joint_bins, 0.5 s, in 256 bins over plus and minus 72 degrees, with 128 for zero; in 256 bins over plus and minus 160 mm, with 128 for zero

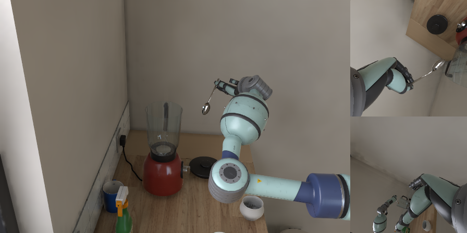R joints 42 24 0 129 -91 71 -89, 421 -81 1399, -30 95 8, 95 31 -8, 96, tips 15 -12 123, 21 106 124, 4 106 125, -13 107 122. L joints 121 92 -92 115 53 -64 -74, 522 587 1377, 62 79 1, -64 50 58, 0, tips 15 -41 124, 23 -53 125, 6 -53 125, -10 -43 56. Torso joints 508. Camera -649 676 1876, 88 5 -48, 7 -100 3

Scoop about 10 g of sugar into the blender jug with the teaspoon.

128 128 128 128 128 128 128 255 128 128 128 128 128 128 128 128 128 128 128 128 107 125 116 165 86 100 189 0 128 128 128 128 128 128 128 128 128 128 128 128 128
